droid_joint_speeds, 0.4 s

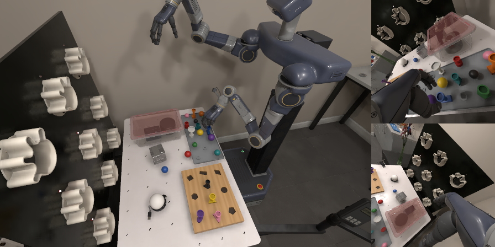R joints 23 110 -35 56 72 -109 2, 552 -152 571, 0 0 -100, 85 52 0, 96, tips 15 -12 123, 21 106 124, 4 106 125, -13 107 122, -28 104 102. L joints -26 12 -34 109 -32 -109 67, 351 -4 96, 0 0 -100, -94 -34 0, 39, tips 15 -20 124, 24 -74 125, 6 -74 125, -10 -40 66, -22 -39 60. Torso joints 616. Base. Camera 605 750 881, -10 -70 -70, -98 17 -3

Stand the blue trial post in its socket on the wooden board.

[0.00, 0.00, 0.00, 0.00, 0.00, 0.00, 0.00, 0.00, 0.000, 0.000, 0.000, 0.000, 0.000, 0.000, 0.000, 0.000, 0.000, 0.000, 0.000, 0.000, 0.000, 0.000, 0.000, 0.00, -0.01, 0.00, -0.01, 0.00, 0.02, 0.01, 0.59, 0.000, 0.000, 0.000, 0.000, 0.000, 0.000, 0.000, 0.000, 0.000, 0.000, 0.000, 0.000, 0.000, 0.000, 0.000, 0.000, 0.000, 0.000, 0.000]
